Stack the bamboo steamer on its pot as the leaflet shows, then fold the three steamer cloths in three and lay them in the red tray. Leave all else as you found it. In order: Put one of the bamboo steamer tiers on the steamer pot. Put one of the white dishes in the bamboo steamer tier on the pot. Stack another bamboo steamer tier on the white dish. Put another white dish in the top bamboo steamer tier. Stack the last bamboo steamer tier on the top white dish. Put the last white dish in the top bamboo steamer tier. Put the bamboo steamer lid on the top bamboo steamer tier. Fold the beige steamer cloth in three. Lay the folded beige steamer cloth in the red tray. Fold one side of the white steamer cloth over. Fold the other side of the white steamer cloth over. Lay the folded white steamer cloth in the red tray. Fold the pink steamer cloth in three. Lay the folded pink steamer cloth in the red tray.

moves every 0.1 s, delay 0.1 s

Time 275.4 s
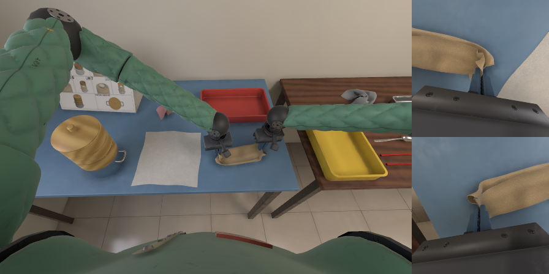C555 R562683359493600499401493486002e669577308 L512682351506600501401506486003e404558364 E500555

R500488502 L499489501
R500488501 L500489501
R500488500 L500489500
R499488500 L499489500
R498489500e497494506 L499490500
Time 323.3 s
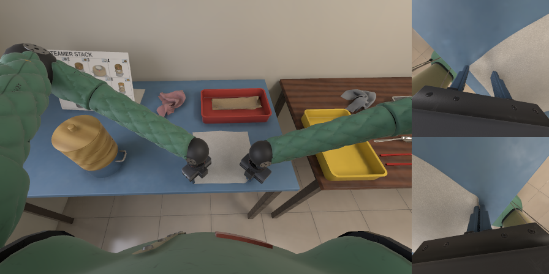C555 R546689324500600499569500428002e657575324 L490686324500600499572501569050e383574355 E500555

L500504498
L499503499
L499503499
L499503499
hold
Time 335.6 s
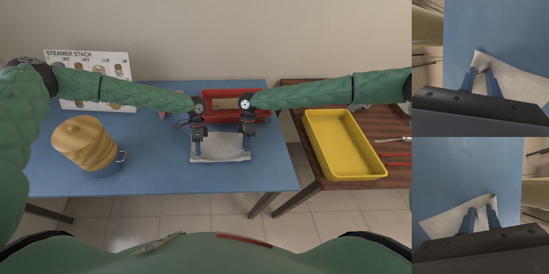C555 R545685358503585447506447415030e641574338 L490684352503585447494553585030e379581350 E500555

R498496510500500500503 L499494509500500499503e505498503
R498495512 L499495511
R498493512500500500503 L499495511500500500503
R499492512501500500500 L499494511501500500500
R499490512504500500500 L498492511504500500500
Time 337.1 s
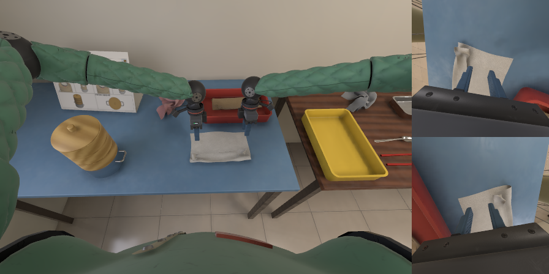C555 R544674375501597477506477403036e645564336 L489673368501597477494523597035e377566352 E500555

R492514506511501500500 L502514514512501501500
R492513507512501500500 L502514516512501501500
R492514507512501501500e492508505 L502514516512501500500
R493513506511501501500 L501512514511501500500
R495508503507501500500 L501507509507501500500
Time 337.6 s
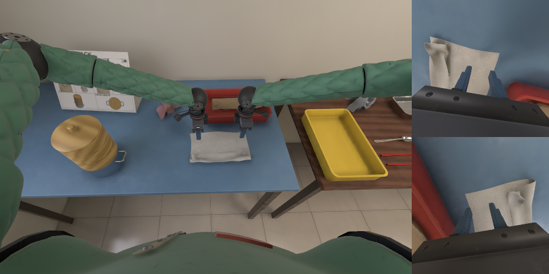C555 R540683379500600498504498400040e643568337 L490681377500600498496502600039e380568354 E500555

R498501500502500500503 L500501502503500500503
hold
L499499499500500500500
R499498499501500500495 L499499499500500500495
hold
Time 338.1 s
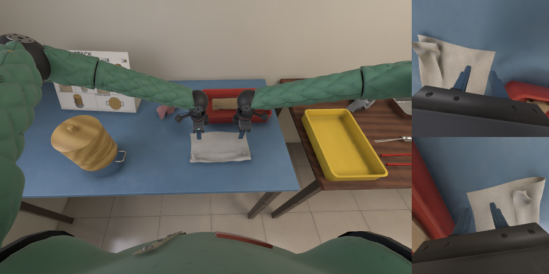C555 R540683379499600500504500400043e643568337 L490682378500600500496500600042e381568354 E500555

hold
hold
R500502499 L497502499
R502504500 L496505500
R502505500 L495506500
R502504499 L495505500
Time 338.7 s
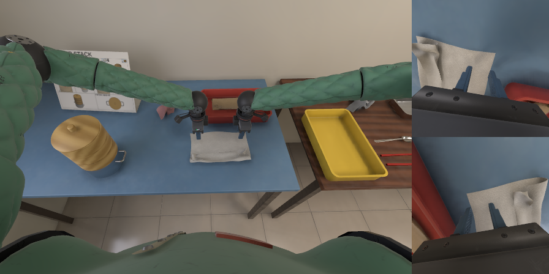C555 R540685380499600500504500400038e643569337 L490683378500600500496500600038e380569353 E500555

R502504499 L495505499e503503501
R502504500 L495505499
R501504500 L496504499
R500504500 L497504499
R499503499 L498503499
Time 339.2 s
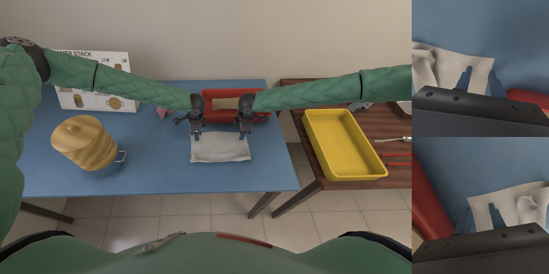C555 R542688380499600500504500400038e643571337 L487687378500600501496500600038e380570353 E500555

R499503498 L499503499
R499502498 L499503499
R498504498 L499502499
L499501499
hold
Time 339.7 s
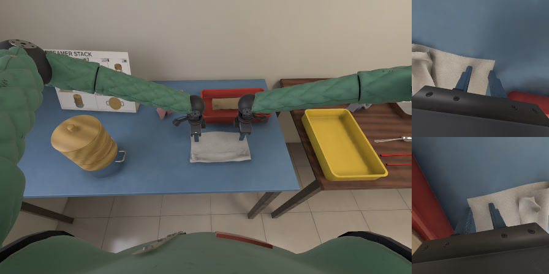C555 R542689380500600500504500400038e643571337 L487689378500600501496499600038e380571353 E500555

R499504499
hold
R499504498500500500495 L499501499500500500495
L499501498
R499503497500500500495 L499501497500500500495
R500503495 L499501496
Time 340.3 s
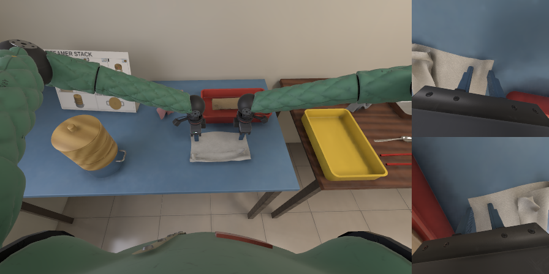C555 R542689381500600500504500400028e643571338 L487689378500600500496500600028e380572353 E500555

R500503495500500500495 L499501496500500500496
R500503494 L500502496
R500504494500500500495 L500502496500500500495
R500504494 L500502495
R500503495499501500495 L499502495500500500495
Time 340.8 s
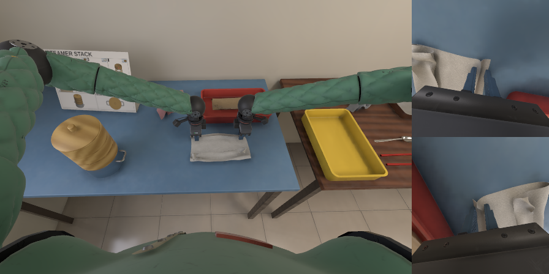C555 R542689379500600500504500400018e644572337 L488689377500600500496500600019e380572353 E500555

R500503495 L499502495
R500503496500500500496 L499501495500500500496
R500503495 L499501495
R500503495500500500497 L499501496500500500497
R500504494 L499501496
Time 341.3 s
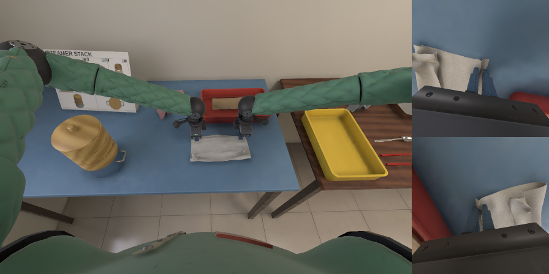C555 R542689378500600500504500400010e644572336 L488689375500600501496499600009e380572353 E500555

Re496502503 L499501497500500500504
R500504496
R500504497499500500497 L499501498500500500497
L499501498500500500497
R500504497
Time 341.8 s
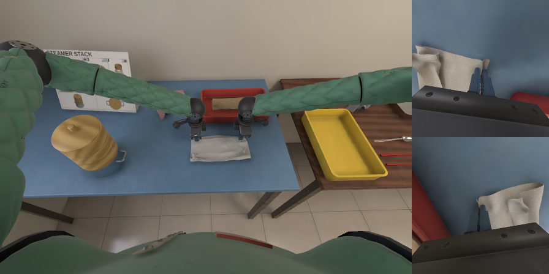C555 R542689377499600500504500400002e644571337 L488689375500600501496499600003e380572353 E500555

L499501498
hold
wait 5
R500496494 L499494494
R499488492 L499486491
R499482492 L499480490
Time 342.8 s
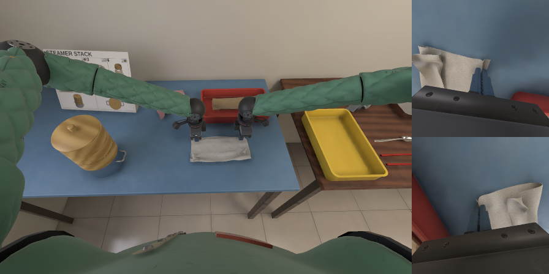C555 R542688375499600500504500400002e644571336 L487687373500600501496499600002e379572352 E500555

R499481491 L499480490e497491500
R499481491 L498481490e499489501
R500480491 L498481491499500500500
R501479489 L499480490
R501477487498500499500 L499479488498500500500
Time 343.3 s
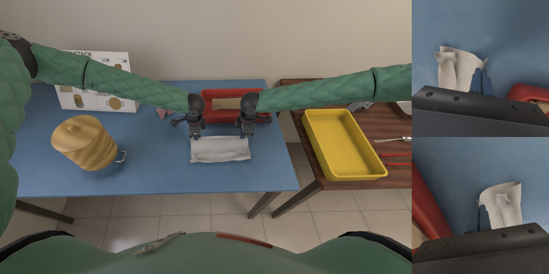C555 R542678371499600500504500400002e648566334 L487677368500600500496500600002e376565352 E500555

R500475485497500499500e502488500 L499477486497500500500
R499475483496500499500e503486500 L498476486496500500500
R500475483496500500500 L499476484496500500500
R501474483496500500500 L501477484496500500500
R501476482496500499500 L501477484496500500500
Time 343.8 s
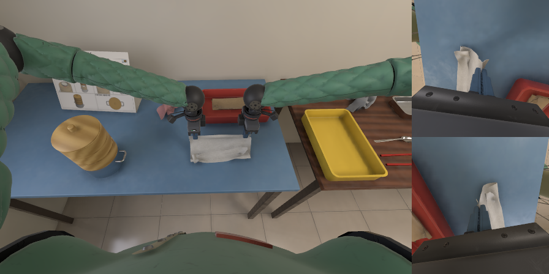C555 R542665363499600494504494400002e652560331 L488665361501600495496505600002e373560351 E500555

R501475483496500499500 L500476484496500500500
R500475485496500499500 L500476483496500500500e499489500
R499475485496500500500 L500475483497500500500
R498475484497500500500 L500474484497500500500
R499476484497500499500e501489500 L501476484496500500500
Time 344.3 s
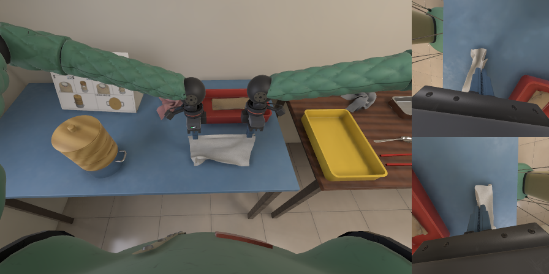C555 R542651354500599487504487401002e656554327 L488651352501599488496512599002e370553350 E500555

R500476483496500499500e501489500 L502476483496500500500
R500476483496500500500e503491497 L501477483496500500500e500497501
R500479482496500500500e501496498 L500478482496500500500e499491499
R500481481495500499500e501495499 L499480481495500500500
R500482481495500500500e502494498 L499480481495500500500
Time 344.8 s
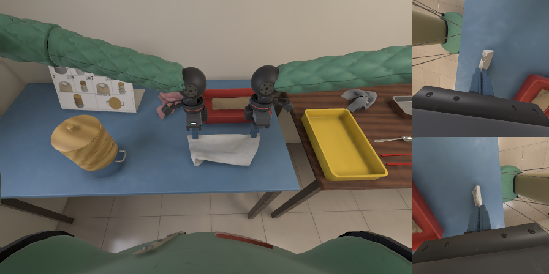C555 R543640346500598481504481402002e658548325 L489640344501598481496519598002e369548349 E500555

R501482482495500500500 L499481481495500500500
R501483481495500499500 L499483481495500500500
R501483481495500499500 L500483481495500499500
R501482482495500500500 L500482480495500499500
R501482482495500500500 L499482480495500500500
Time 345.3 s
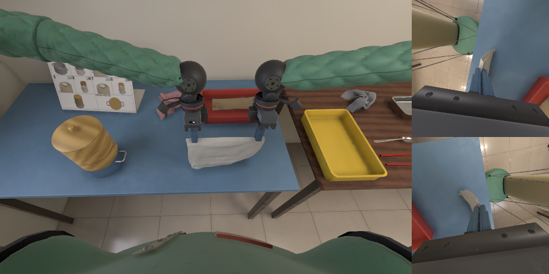C555 R544631336501596472504472404002e661546323 L489631334502596473496527596002e367545348 E500555

R501482481495500499500 L499482480495500500500
R501483483496500499500 L499484483496501500500
R501488490497500500500 L498490489
R500495496
hold
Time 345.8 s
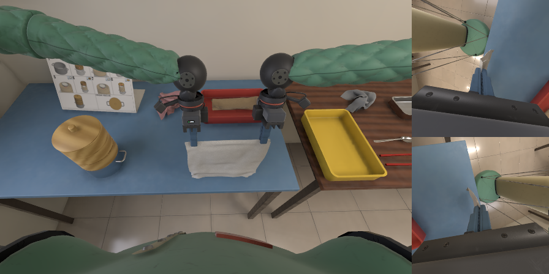C555 R544624329500594466504466406002e663543320 L490624326502594467497533594002e366543348 E500555

hold
hold
hold
hold
hold
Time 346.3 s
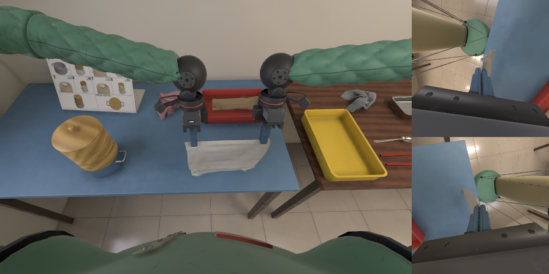C555 R544624329500594466504466406002e663543319 L490624326502594466497534594002e366543347 E500555

hold
hold
hold
hold
hold
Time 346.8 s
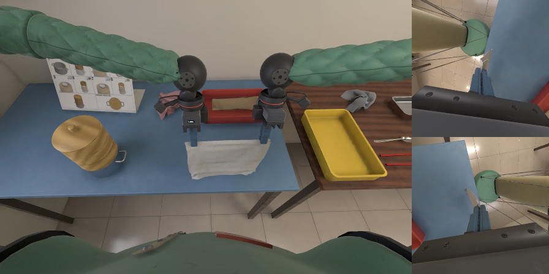C555 R544624329500594466504466406002e663543319 L490624326502594466497534594002e366543347 E500555

hold
hold
hold
hold
hold
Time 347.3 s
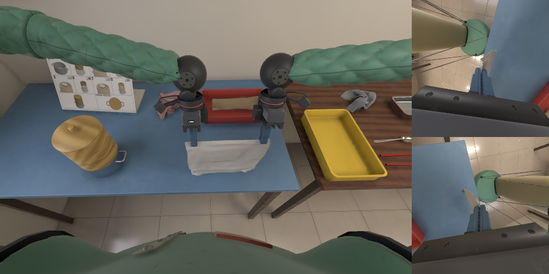C555 R544624329500594466504466406002e663543320 L490624326502594466497534594002e366543348 E500555

hold
hold
hold
hold
hold
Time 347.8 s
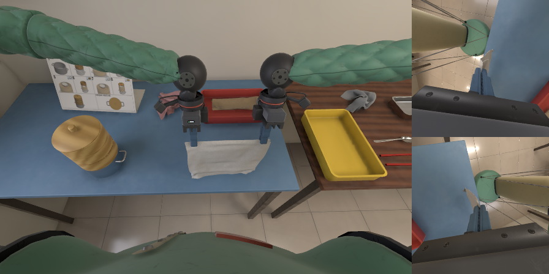C555 R544624329500594466504466406002e663543320 L490624326502594466497534594002e366543348 E500555

hold
hold
hold
hold
hold
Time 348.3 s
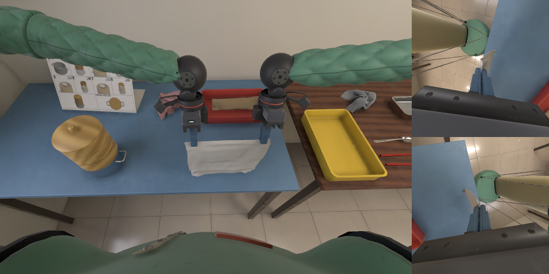C555 R544624329500594466504466406002e663543320 L490624326502594466497534594002e366543348 E500555

R500500500 L498500500
R499505504e495499506 L498505503
R499510507e493501508 L498510507
R498512509e492505509 L498512509
R498513509e494508508 L498512510
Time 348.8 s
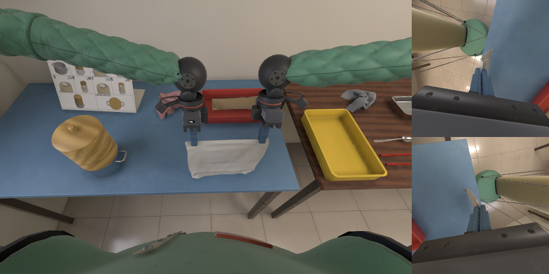C555 R544627331500594465504465406002e662543321 L489626329502594466497534594002e366544348 E500555

R498512510501500499500 L497513511
R499511511 L497512513
R499514514502500500500 L498514514502500500500
R499515517503500500500 L498514516503500500500e503506502
R499516518503500500500 L498515517503500501500
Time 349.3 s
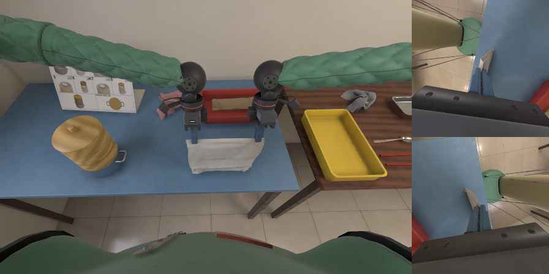C555 R544635338500594467504467406002e660547323 L489634336502595468497532595002e367548348 E500555

R499515518503500500500 L498515518503500501500
R499515518504500499500e491505510 L498515518503500500500
R498516518504500499500e490505511 L498516518503500500500
R498516518503500500500e491506510 L498516518504500500500
R500516517503500500500 L498516518504500500500
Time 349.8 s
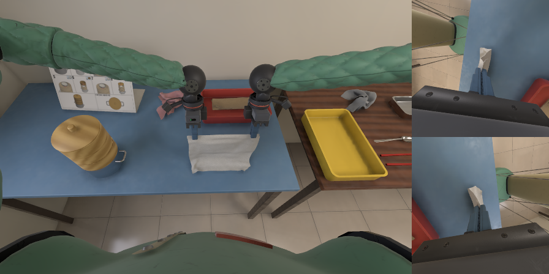C555 R543643348501596472504472404002e657549327 L489642346501596472496528596002e368551349 E500555

R499515518503500500500 L498516518503500500500
R498514518503500500500 L498516517503500500500e505507503
R499514518504500500500 L497515517503500500500
R500514518 L497515519503500500500
R500514517503500500500 L497516518503500501500
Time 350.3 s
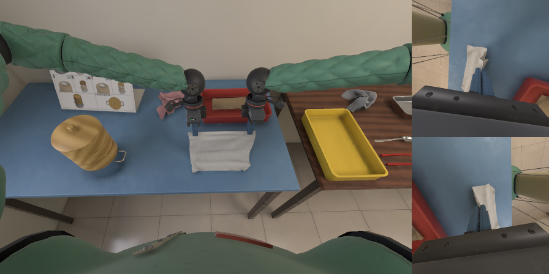C555 R543652358500597477504477403002e654553330 L488651356501597477496523597002e370554350 E500555

R499515518504500499500 L497516519503500501500
R499515518504500499500 L498515519503500500500
R499515519503500500500e488508510 L498514518503500500500
R500515519503500500500e488507510 L498514518504500501500
R500514518503500500500 L498513518504500500500
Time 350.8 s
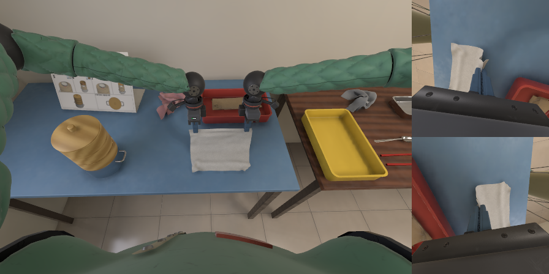C555 R542661369500598482504482402002e650557333 L488661367501598482496518598002e373559351 E500555

R499514517504500499500 L497514517503500500500e509508504
R498513518504500499500 L496513517504500500500
R498512517505500500500 L497512516505500501500
R498512515506500500500 L499512514506500501500
R499511514506500500500 L499510513506500501500
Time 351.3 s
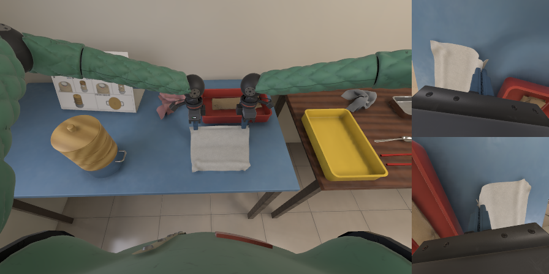C555 R542669378500599489504489401002e646560336 L487668376501599489496511599002e375561352 E500555

R499511513506500500500 L499509513506500500500
R499511513506500500500 L498510514506500500500
R499510512506500500500 L498509513506500500500
R500506508 L498505508
R500501502 L499501501502500500500
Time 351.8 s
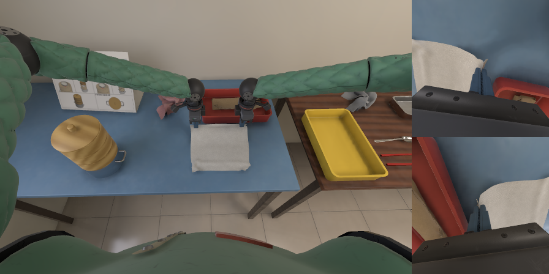C555 R541675386499600499504499400002e644564337 L487674384500600499496501600002e377564353 E500555

hold
hold
hold
hold
hold
R500500495504500499500e498499502 L499500496503500501500
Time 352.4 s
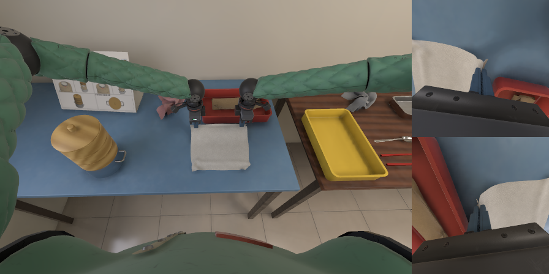C555 R542676386499600499504499400002e644564337 L487674384500600500496500600002e377564353 E500555

R500500490507501500500 L499500492507500501500e504499502
R501499489507501500500 L500500489508500500500
R500499489507500500500 L500500489508501500500
R499500490507500500500 L499502491508501501500
R500501491507500500500 L498503492508500501500
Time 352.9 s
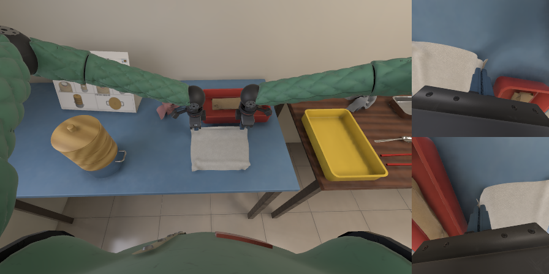C555 R542676382499599511504511401002e648564334 L487675380500599513497487599002e377563353 E500555

R500501490507500500500 L498503491508500500500
R500501490508501500500 L499502491507500500500
R500501491508501499500 L499502492507500500500
R501502491508500499500 L500503493508500500500e505504502
R500504492508500500500 L500503493508500501500e506507502
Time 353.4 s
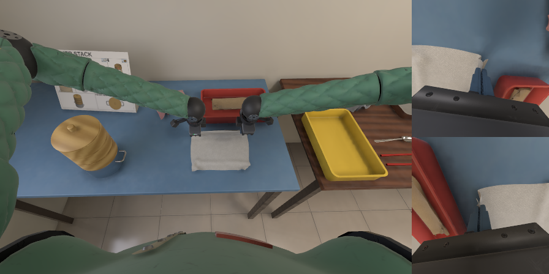C555 R542677378499597523503523403002e650567332 L487677376500597525497475597002e376566352 E500555

R499505492508500500500 L500503492507500501500e504509501
R499504493508500500500 L500504492507500500500e504508501
R499504493508500500500 L500504493507500500500e505509501
R499504493507500500500 L500504493507500500500
R499505493507500500500e498508500 L499505494507500500500
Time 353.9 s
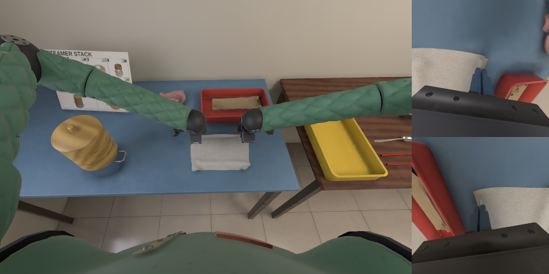C555 R542680374498593537503537407002e652572329 L488680373499593538498462592002e378569352 E500555

R499505493507500500500e499509499 L499505494507500501500
R499505494506500500500 L499505495506500500500
R500505495506500500500 L500506495506500500500
R499505495506500500500 L500506495506500500500
R499505495506500500500 L499506495506500500500
